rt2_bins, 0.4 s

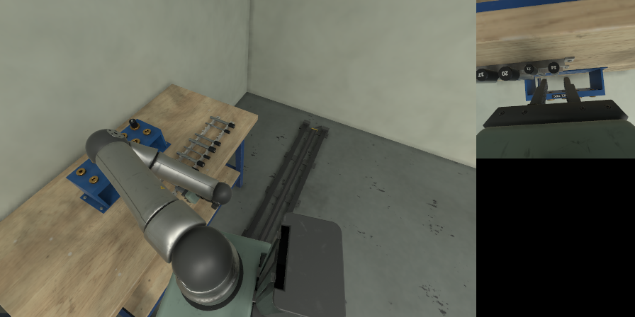R 278 -294 58, 85 -23 -47, 26 96 0, 33. Base. Camera -50 78 824, 14 -58 -80, -97 -24 0

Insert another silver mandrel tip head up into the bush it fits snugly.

0 132 127 116 128 128 128 188 128 128 128
